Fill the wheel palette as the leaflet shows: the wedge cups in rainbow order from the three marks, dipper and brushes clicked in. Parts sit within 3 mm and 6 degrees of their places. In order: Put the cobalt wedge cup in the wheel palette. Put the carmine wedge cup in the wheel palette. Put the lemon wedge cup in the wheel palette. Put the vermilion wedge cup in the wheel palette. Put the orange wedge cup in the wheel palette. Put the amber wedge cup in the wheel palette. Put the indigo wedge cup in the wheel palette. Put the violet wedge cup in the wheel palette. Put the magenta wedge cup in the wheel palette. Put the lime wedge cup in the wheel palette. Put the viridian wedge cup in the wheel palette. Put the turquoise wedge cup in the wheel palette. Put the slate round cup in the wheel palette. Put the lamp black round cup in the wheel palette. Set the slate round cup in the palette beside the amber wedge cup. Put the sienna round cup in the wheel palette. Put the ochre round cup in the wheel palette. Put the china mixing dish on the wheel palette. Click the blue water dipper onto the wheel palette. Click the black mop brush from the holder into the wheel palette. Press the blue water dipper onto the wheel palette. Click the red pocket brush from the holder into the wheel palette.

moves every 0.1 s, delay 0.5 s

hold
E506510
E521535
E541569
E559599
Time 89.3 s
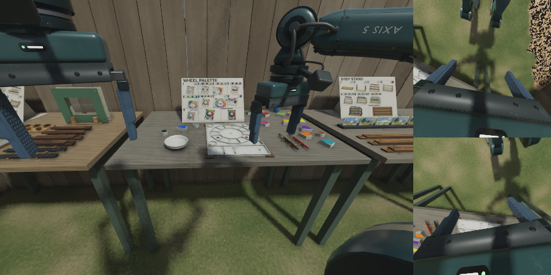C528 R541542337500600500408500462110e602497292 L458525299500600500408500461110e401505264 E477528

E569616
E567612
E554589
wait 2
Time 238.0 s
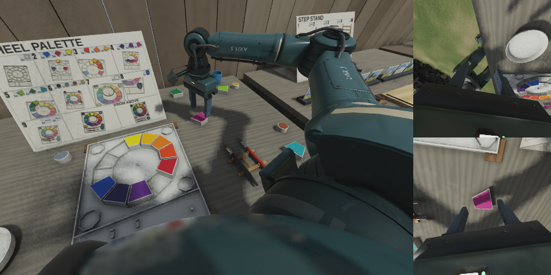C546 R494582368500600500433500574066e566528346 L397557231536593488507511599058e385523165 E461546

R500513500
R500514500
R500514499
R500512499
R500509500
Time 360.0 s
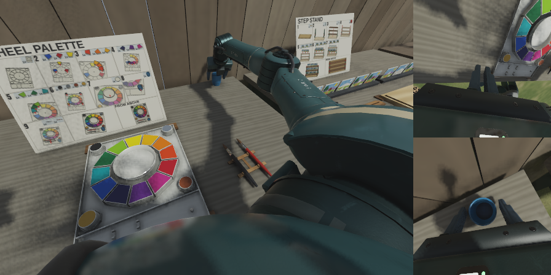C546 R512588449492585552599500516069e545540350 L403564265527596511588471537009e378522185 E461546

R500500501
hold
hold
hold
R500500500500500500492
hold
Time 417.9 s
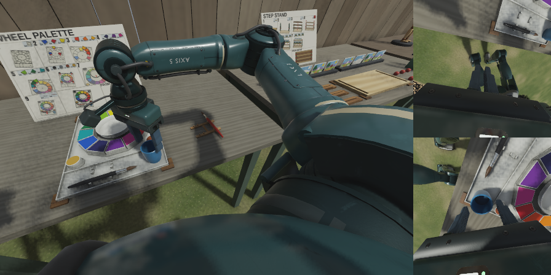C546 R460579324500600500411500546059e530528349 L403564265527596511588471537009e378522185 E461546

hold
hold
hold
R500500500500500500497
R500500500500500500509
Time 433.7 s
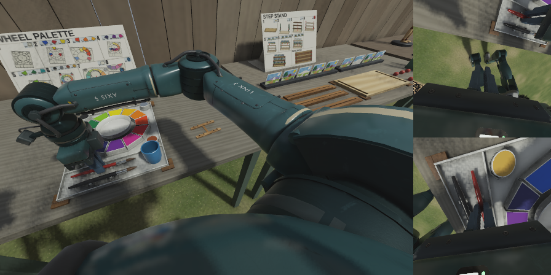C546 R424593313500600500461500592009e496536336 L403565265527596511588471537009e378522185 E461546

R499505499
R499507499
R499508499
R499510499
R499511499
R499513499
R499513499
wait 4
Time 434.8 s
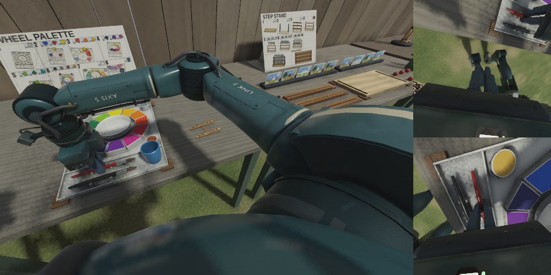C546 R424594314500600500461499592009e495536336 L403565265527596511588471537009e377522185 E461546

hold
R500509499
R500506500
R500505500
R500503499
R500501499
R500500499
hold
R501499499
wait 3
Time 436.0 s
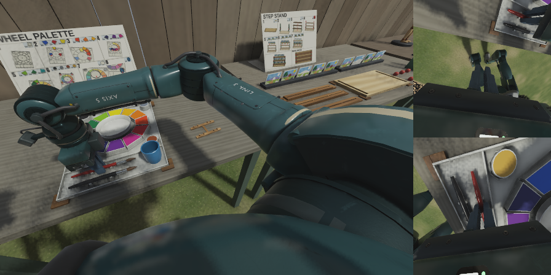C546 R424594313500600500461500592009e496536336 L403565265527596511588471537009e378522185 E461546

R500499499500500499509
hold
R500499499500500500509
R500499499500500500509
R500499499500500500509
R500499499500500500509
R500499499500500500509
R500499499499500500509
hold
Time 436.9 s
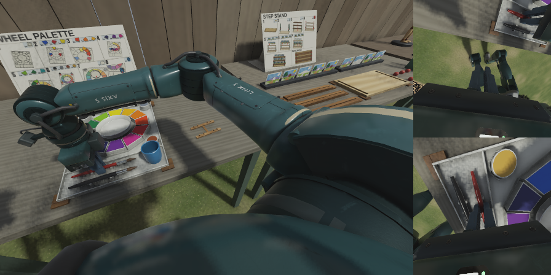C546 R424594313500600500461500592010e496536336 L403565265527596511588471537009e378522185 E461546

R500499499500500500509
hold
hold
hold
hold
hold
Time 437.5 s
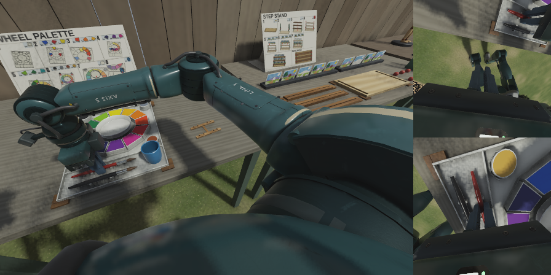C546 R424594313500600500461500592010e496536336 L403565265527596511588471537009e378522185 E461546

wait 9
R500498499
hold
R500497500
hold
R500496500500500500509
R500496500500500500509
hold
hold
R500500500
hold
hold
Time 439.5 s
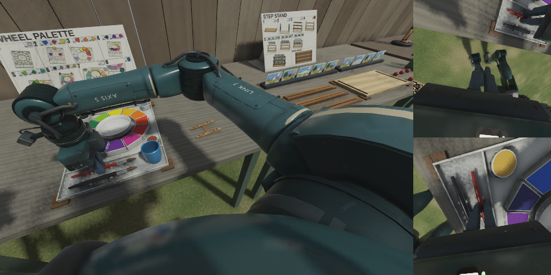C546 R424593313500600500461500592010e496536336 L403565265527596511588471537009e378522185 E461546

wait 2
R500500500500500500490
hold
R500499500
R499498500
R499496500
R500494500
R500494500
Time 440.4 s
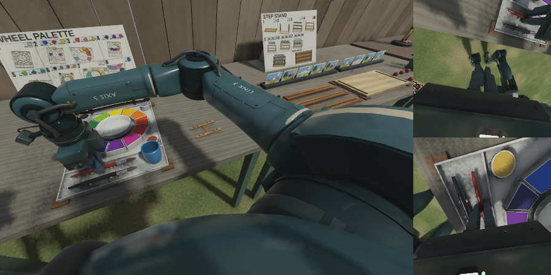C546 R424593313500600500461500592010e496536336 L403565265527596511588471537009e378522185 E461546

R500494500
R500496500
R500497500
R501499500
R500501500
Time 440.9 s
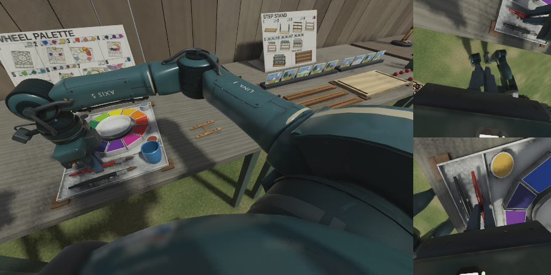C546 R424591313500600500461500592009e496534336 L403565265527596511588471537009e378522185 E461546

R500504500
R500506499
R500507499
R500507500
R500505500
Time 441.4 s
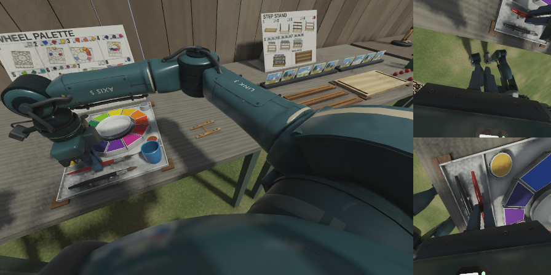C546 R424589313500600500461500592009e496534336 L403565265527596511588471537009e378522185 E461546

R500504500
R500503500
R500504500
R500502500
hold
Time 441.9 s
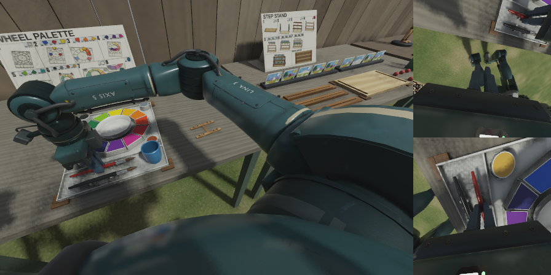C546 R424593313500600500461500592009e496535336 L403565265527596511588471537009e378522185 E461546

hold
R499502500
R499504500
R499505500
R499507500
R499509500
R499510500
R499512500
hold
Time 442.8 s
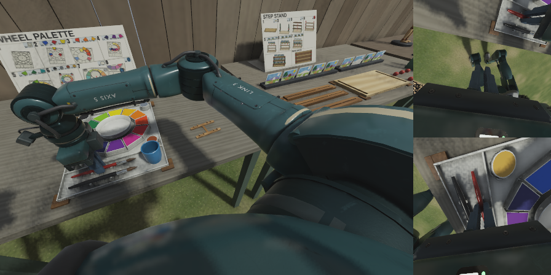C546 R424594313500600500461500592009e495536336 L403565265527596511588471537009e378522185 E461546

R499512500
hold
hold
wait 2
R500508500
R500506500
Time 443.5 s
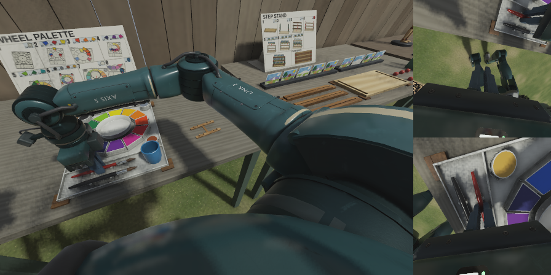C546 R424594313500600500461500592009e495536336 L403565265527596511588471537009e377522185 E461546

R500504500
R500502500
R500501500
R500500500e500496500
Le500500500
R499500500
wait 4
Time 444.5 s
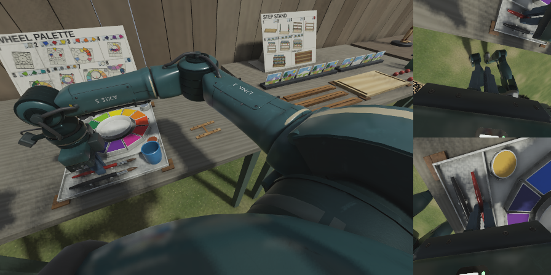C546 R424595313500600500461500592009e496537336 L403566265527596511588471537009e378523185 E461546

R499500500500500500509
hold
R499500500500500500509
R499500500500500500509
R499500500500500500509
R499500500500500500509
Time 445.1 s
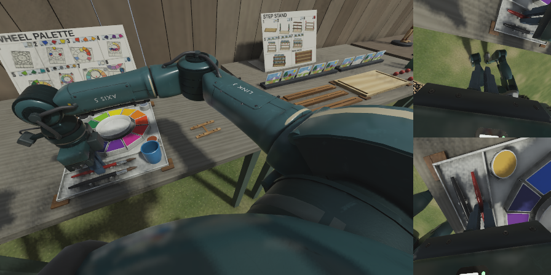C546 R424594313500600500461500592009e495536336 L403565265527596511588471537009e378522185 E461546

R499500500500500501509
R499500500500500501509
R499500500500500500509
hold
hold
R499500500500500501509
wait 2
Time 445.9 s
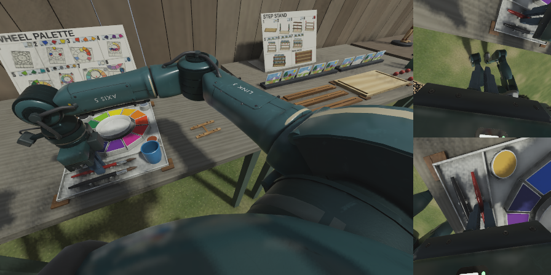C546 R424594313500600500461500592010e496536336 L403565265527596511588471537009e378522185 E461546

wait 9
R499500500500500500514
R499500500500500500505
hold
hold
hold
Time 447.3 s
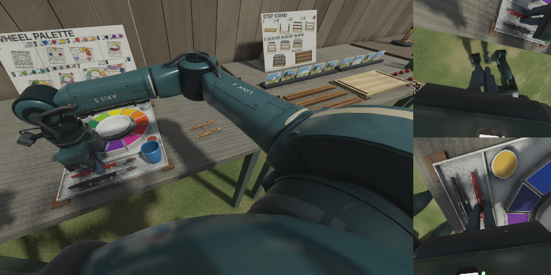C546 R424594313500600500461500592010e495536336 L403565265527596511588471537009e378522185 E461546

hold
R501498500 L500500500500500500540
R501496500 L500500500500500500540
R500493500 L500500500500500500540
R500491500 L500500500500500500540
R500488500 L500500500500500500540
R500485500 L500500500500500500540
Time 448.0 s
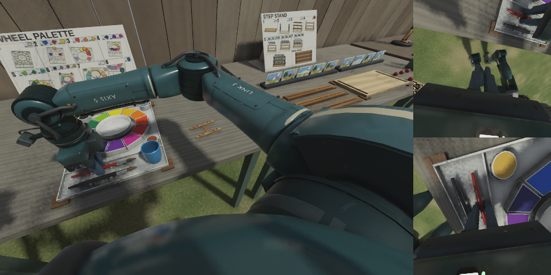C546 R424594313500600500461500592015e495536336 L403565265527596511588471537009e378522185 E461546

R500483500 L500500500500500500533
R501481500500500500540
R506477500500500500540
R512471501500500500540
R521468502500496500540
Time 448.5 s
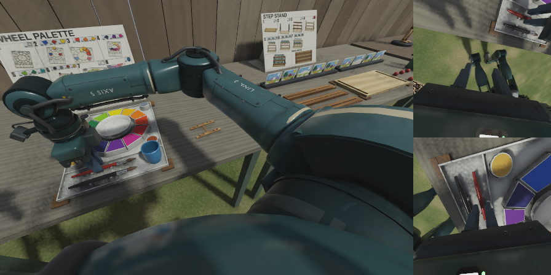C546 R424589313500600500461500592015e496534336 L403565265527596511588471537051e378522185 E461546

R528468503500491500540
R535473502499488499535e529484513
R539477502499488499500
R541483502500488500500
R543486503500488500500
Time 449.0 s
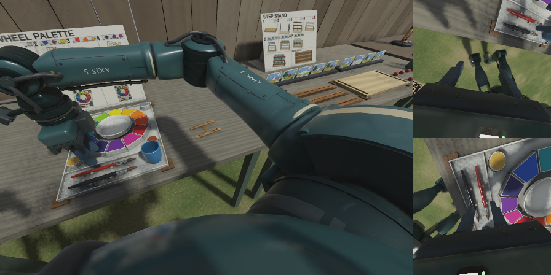C546 R428577313500600500461500592041e498528337 L403565265527596511588471537080e378522185 E461546

R543489503500488499500
R540490504500488499500
R537491503500489499500
R532492502499492499500
R525493501499494499500
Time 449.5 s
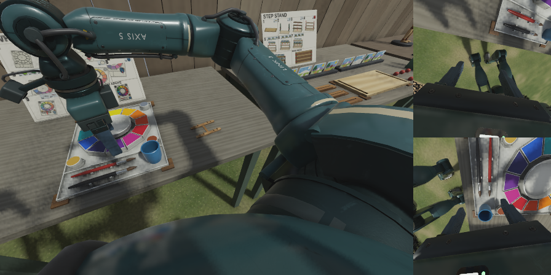C546 R447564315499600500442499581081e513521344 L403565265527596511588471537080e378522185 E461546

R518495500500495500500
R510497499
R504499500
R500500500500500499500
hold
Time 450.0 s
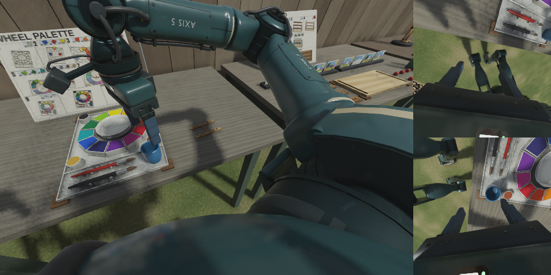C546 R467559316500600500428500569081e533521348 L403565265527596511588471537080e378522185 E461546

hold
hold
hold
hold
hold
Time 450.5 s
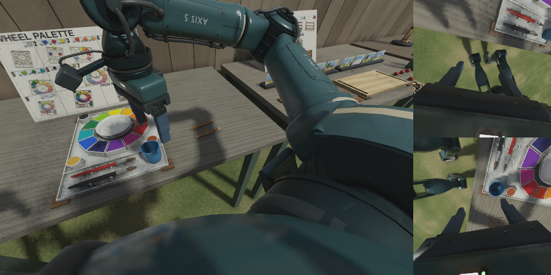C546 R470558316500600500426500567081e535521349 L403565265527596511588471537080e378522185 E461546

hold
hold
hold
hold
hold
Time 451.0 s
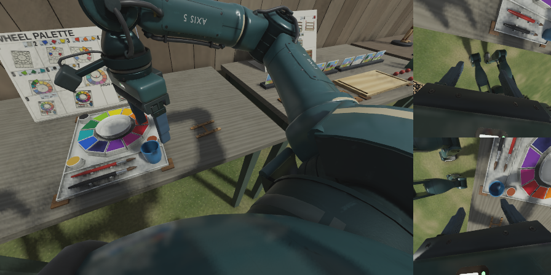C546 R470558316500600500426500567081e535521349 L403565265527596511588471537080e378522185 E461546

hold
hold
hold
hold
hold
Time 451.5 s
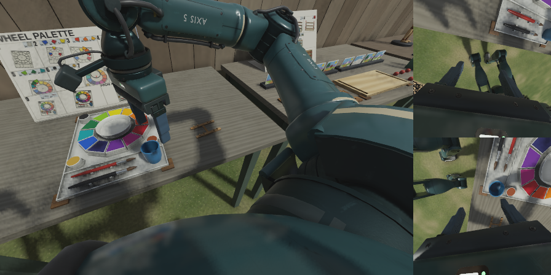C546 R470558316500600500426500567081e535521349 L403565265527596511588471537080e378522185 E461546

done
